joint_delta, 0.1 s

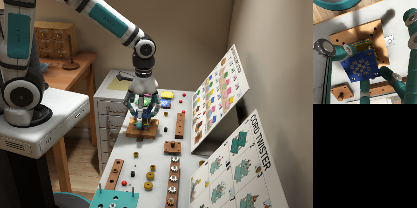R joints -33 3 127 0 51 1, 390 213 79, 0 0 -100, 85 52 0, 53, tips 0 -35 146, 89 -29 145, 20 27 146, -20 28 147, -95 -31 143. Torso joints 540. Base. Camera 748 -686 658, -28 82 -49, 94 34 3

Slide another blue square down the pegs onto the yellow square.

R500502502500496500485t500507498i501500500m498497499r505492497l495498496 B500500500
